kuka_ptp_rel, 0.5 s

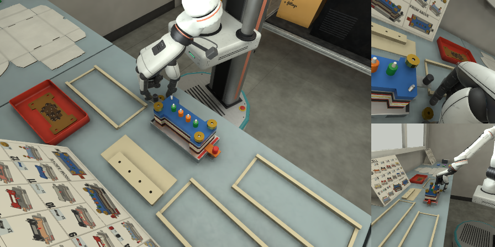R joints -52 3 128 -65 52 88, 437 302 26, 0 0 -100, 97 -23 0, 19, tips 21 38 177, 21 96 179, 9 61 105, -14 57 94, -30 55 85. Torso joints 428. Base. Camera 632 753 561, -32 -48 -82, -85 53 2

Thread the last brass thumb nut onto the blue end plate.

PTP_REL {A1 0.05, A2 0.38, A3 0.20, A4 -0.34, A5 -0.48, A6 0.77}
GRIP(4.2)
SET_thumb({thumb_x -0.1, thumb_y 12.1, thumb_z 0.0})
SET_index({index_x 1.2, index_y -11.8, index_z 0.0})
